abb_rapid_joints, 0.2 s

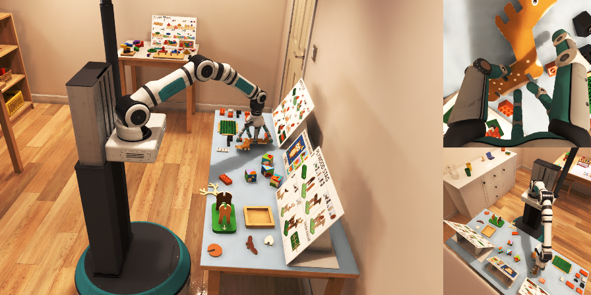R joints -35 61 65 0 54 -59, 615 396 42, 0 0 -100, -7 100 0, 41, tips 0 -31 144, 89 -29 145, 16 22 145, -15 23 145, -94 -31 144. Torso joints 644. Base. Camera 427 -1366 1048, 1 85 -52, 100 2 5
MoveAbsJ [-35.4,60.9,64.7,0.1,54.1,-58.5], vmax, fine, tool0;
g_MoveTo 40.5;
Set_thumb [0.0,-30.6,144.3];
Set_index [89.5,-28.8,144.8];
Set_middle [15.7,22.2,144.7];
Set_ring [-14.8,22.5,144.7];
Set_little [-93.7,-30.5,143.6];
Set_torso [644.4];
Set_base [0.0,0.0,0.0];

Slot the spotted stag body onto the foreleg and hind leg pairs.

MoveAbsJ [-35.4,60.8,64.6,0.1,54.5,-58.5], vmax, fine, tool0;
g_MoveTo 26.1;
Set_thumb [0.0,-26.3,142.6];
Set_index [89.6,-28.7,144.7];
Set_middle [13.8,18.5,143.0];
Set_ring [-13.0,18.8,143.1];
Set_little [-93.9,-30.9,142.9];
Set_base [0.0,-0.1,0.0];
